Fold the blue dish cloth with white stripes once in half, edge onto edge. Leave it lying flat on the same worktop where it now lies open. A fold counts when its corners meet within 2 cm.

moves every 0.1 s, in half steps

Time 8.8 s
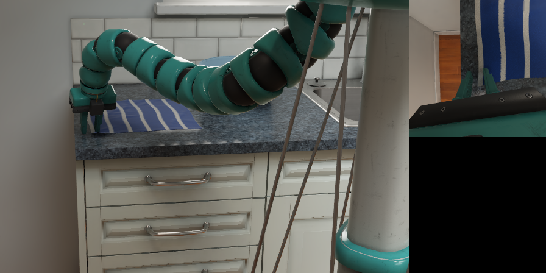C519 R429648677485593535592500540025e483594622

hold
R501506496
hold
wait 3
R503502497
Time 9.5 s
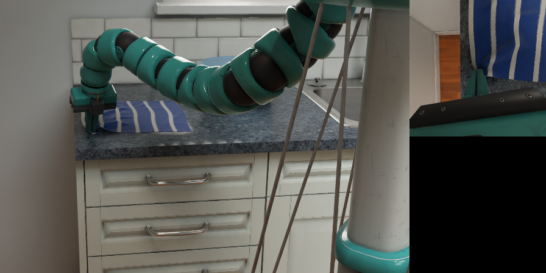C519 R430647677485593535592500540002e484594622

R514470501
R526432510500502500500
R539412519
R547414529
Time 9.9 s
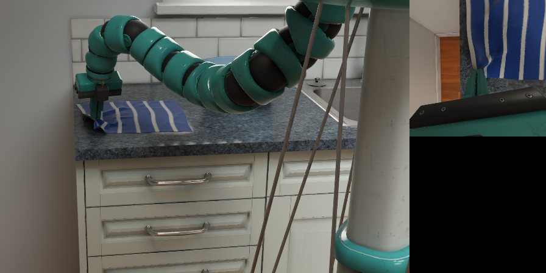C519 R434636679485592535592500539002e488590626

R553424535
R561432539
R569440539
R576446536
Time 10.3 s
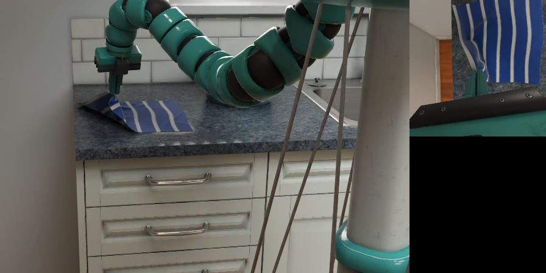C519 R446622687485592535592500539002e498582635

R587462533
R592478530e584482534
R591494525e588490529
R586506520e584504528
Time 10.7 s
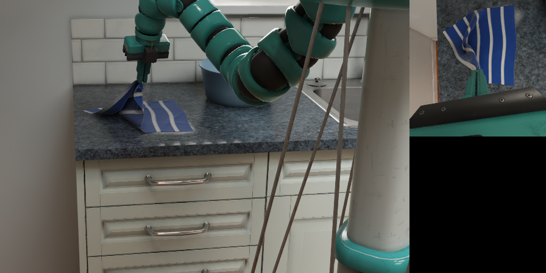C519 R465617694485592535592500539002e515579642

R559508512e559514522
hold
R503498497
R501498496
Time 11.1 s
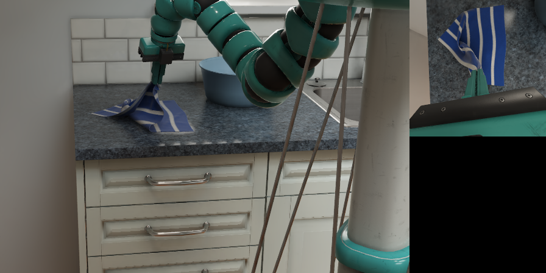C519 R472618696485593535592500539002e523580645

hold
hold
hold
R503496497
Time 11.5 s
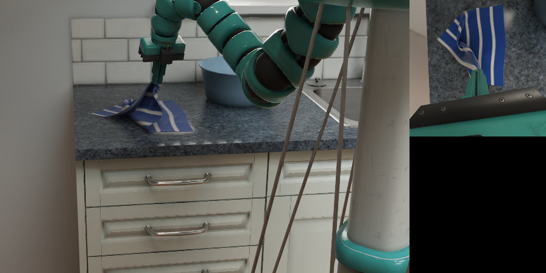C519 R472618696485593535592500539002e523580645

hold
hold
hold
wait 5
R530520497500510500500e525526506
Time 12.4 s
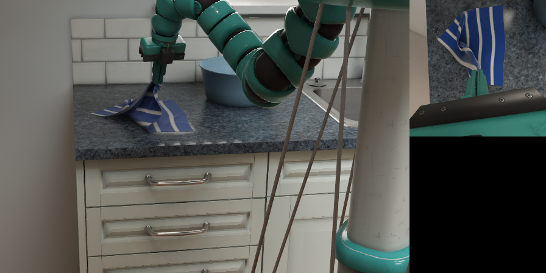C519 R472618696485593535592500539002e523580645

R559544495500518500500e552544506
R571560494498516500500
R566564491498512500500
R553566486500508500500
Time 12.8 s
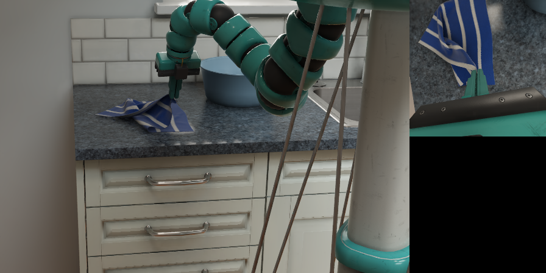C519 R485630695490593536596500529002e535589645

R543564483500506500500
R537562482500506500500
R531556483500506502500
R519544488500504502500
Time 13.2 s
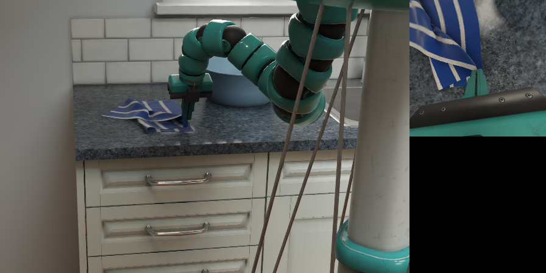C519 R493643692491593537597500524002e544598641

R508534492500502500500
R505516489
R507504479
R512506466
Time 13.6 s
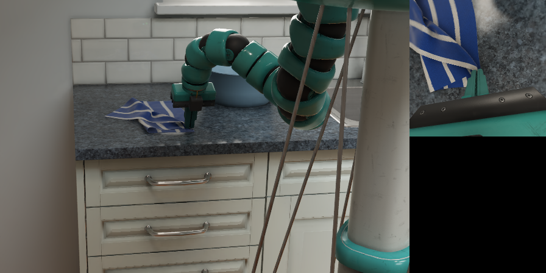C519 R495647690491592537597500523002e547601639

R518506451
R519506445
R519504447e529502482
R512498466e520490492
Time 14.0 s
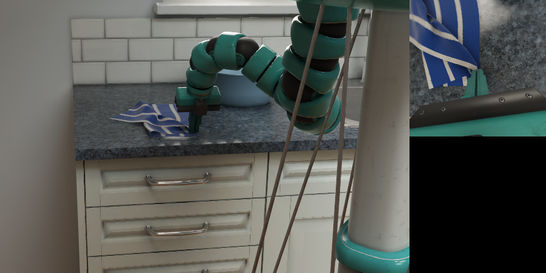C519 R498647680491592538597500523002e553602635

R506490485e510484502
hold
hold
hold
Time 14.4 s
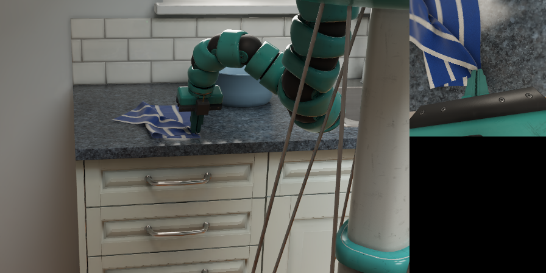C519 R499646678491593537597500524002e554600635

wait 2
R499498498
hold
R499496496
hold
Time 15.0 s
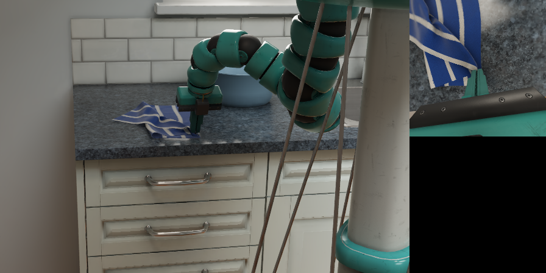C519 R498646678491593537597500524002e553600635

hold
hold
R500498498500500500524
hold
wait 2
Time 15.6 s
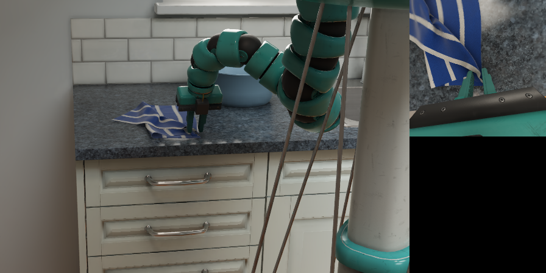C519 R498646678491593536597500524026e553599636

hold
hold
R494480501
R482448506
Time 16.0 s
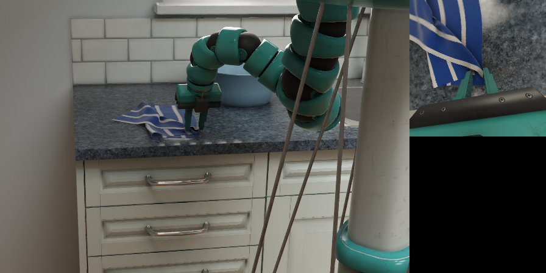C519 R497643679491593537597500524026e553599636

R464436514500490500500
R443446526498478500500
R431466531497470497500
R429484531497466497500
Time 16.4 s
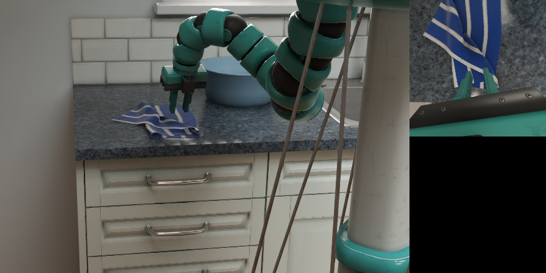C519 R485634685487594532592500539026e542592642

R427490530500464500500
R422494533502464500500
R420496537502464500500
R415494540502466500500
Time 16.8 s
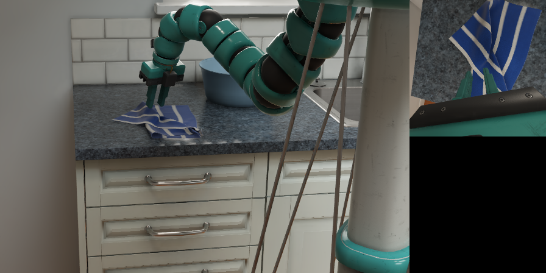C519 R469633693479594526579501562026e527590644

R417494538503466503500
R420494535505464503500
R427502532506464501500
R429506533505466503500
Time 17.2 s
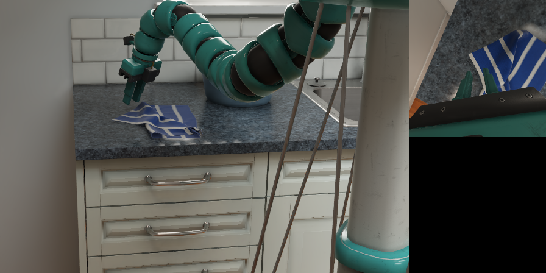C519 R452634701471594520560501580026e507586646

R434526530505470503500
R445552526506480501500
R463564516506488501500
R484556507
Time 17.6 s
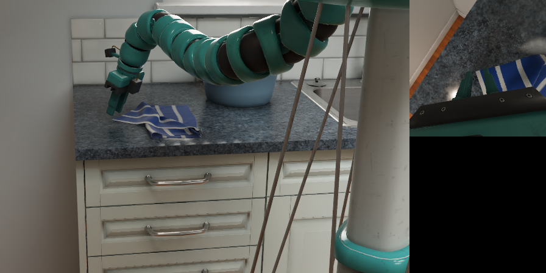C519 R441645705467593517548501588026e493584647

R500538502
R505518497
hold
R502504499
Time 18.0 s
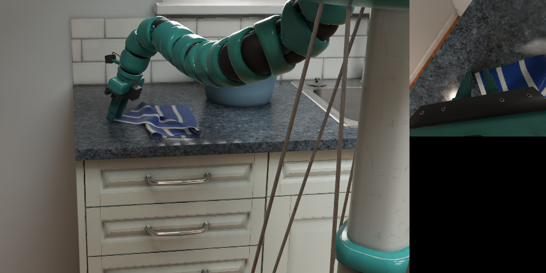C519 R441648705467592519548500588026e494587647

hold
R502504499500500500474
hold
hold
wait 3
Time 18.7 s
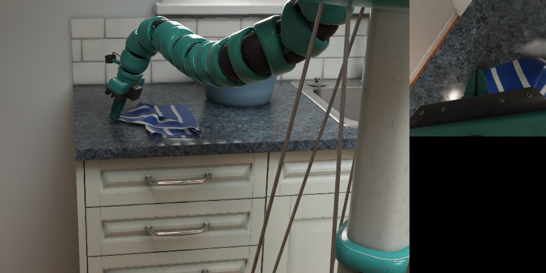C519 R441648706467592519548499588002e494587647

hold
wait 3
R504498501500502498500
R515476516503512497500
R530450532505526495500
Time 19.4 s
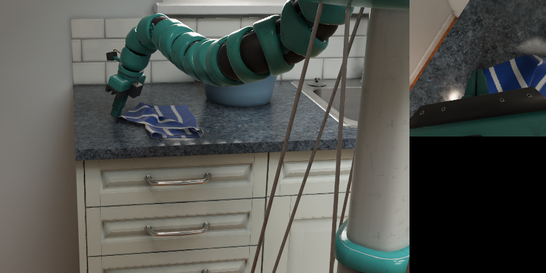C519 R443645708469593522553498585002e493585647

R542434541507530496500
R546430541509530496500
R549430538509528498500
R553430539509526498500
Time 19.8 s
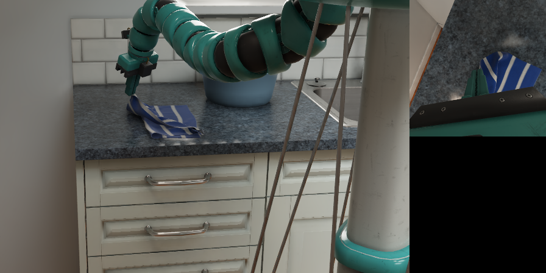C519 R453631717477592533570492571002e495578647

R558438542511524498500
R563450546510524500500e515470508
R570462545510524500500
R570468543510522500500
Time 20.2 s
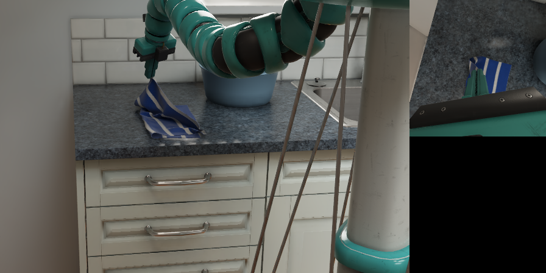C519 R467621727483589542581488557002e499572649

R545482527506514499500
R517492508
R501498496
hold
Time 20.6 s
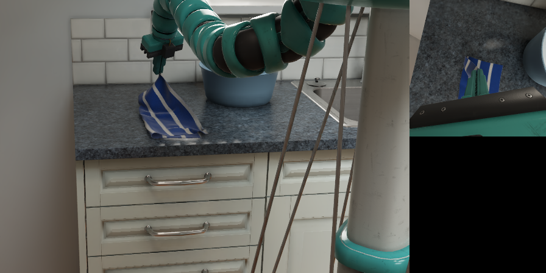C519 R470620730485588545583487554002e501571649

hold
hold
hold
hold
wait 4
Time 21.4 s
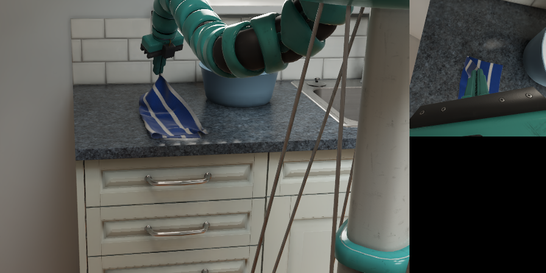C519 R470620730485588545583487554002e501571649

R527516517506510501500
R552536535510518502500
R563550539512522503500
R557554536512522503500
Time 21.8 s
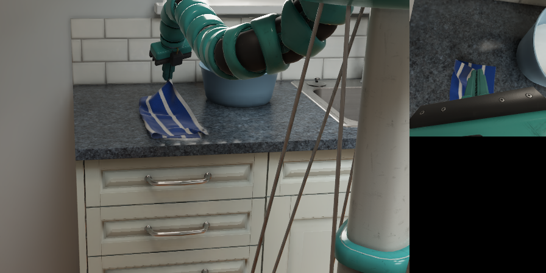C519 R479627736489586550588485545002e504575650

R546558531514524503500
R537560527515524506500
R529556523515524506500
R522542521517526506500
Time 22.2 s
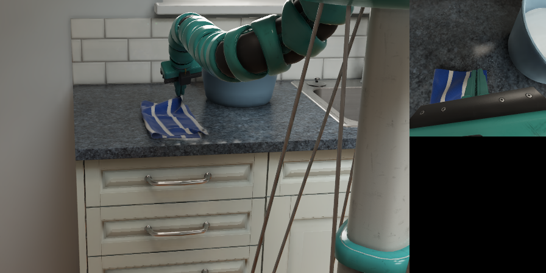C519 R487639742496581559595485528002e505582650

R512530517519526508500
R507516512519524508500
R505508505513516505500
hold
